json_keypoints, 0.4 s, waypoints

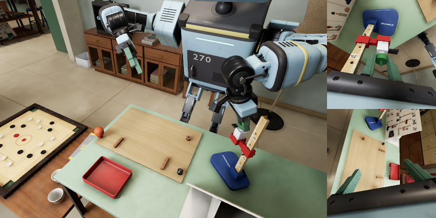R 427 -243 305, 37 65 -66, 73 24 64, 110. L 475 207 233, -19 35 -92, -84 -53 -3, 28. Base. Camera 986 136 638, -71 -31 -63, -44 90 4
{"right": {"points": [383.4, -321.1, 384.4, 380.0, -258.0, 263.4, 474.8, -227.0, 346.7]}, "left": {"points": [497.9, 164.5, 343.0, 455.1, 193.8, 232.1, 495.8, 219.6, 233.7]}, "base": [0.0, 0.0, 0.000]}

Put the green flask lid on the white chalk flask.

{"right": {"points": [383.1, -321.6, 384.3, 379.7, -258.3, 263.5, 474.6, -227.5, 346.9]}, "left": {"points": [498.3, 165.0, 337.9, 467.3, 201.8, 227.5, 484.5, 212.7, 228.2]}}
